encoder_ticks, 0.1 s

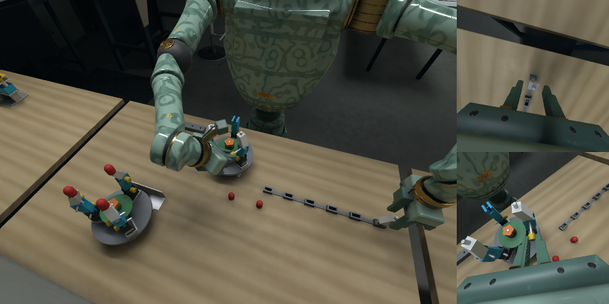R joints 83 2 -81 35 -113 133 17, 492 -21 144, -61 34 -71, 49 87 0, 12. L joints 102 62 -122 85 117 -75 133, 479 438 65, 0 0 -100, 100 1 0, 40. Torso joints 364. Base. Camera 825 109 615, -58 -23 -79, -35 94 -2
2991,2068,1129,2442,758,3557,2238,12,3207,2755,663,3020,3375,1193,3561,40,364,0,0,2048

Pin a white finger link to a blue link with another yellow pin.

2983,2083,1142,2483,760,3544,2271,0,3201,2752,663,3017,3371,1200,3559,40,364,0,0,2048
